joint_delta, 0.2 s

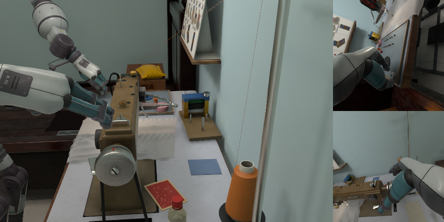R joints 11 31 32 112 71 -84 21, 552 -452 305, 12 70 -71, 98 -18 0, 119, tips 21 -14 152, 30 130 154, 6 130 155. L joints 6 80 -51 128 -19 -42 52, 401 390 43, 33 38 -87, -80 60 -4, 18, tips 21 -32 153, 23 -85 154, 8 -54 93. Torso joints 556. Base. Camera 750 -984 547, -3 91 -41, 100 3 -2

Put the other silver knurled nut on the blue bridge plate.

Rt500500500i500500500m500500500 L496487499483488507502501t501500500i500500500m500500500 B500500500
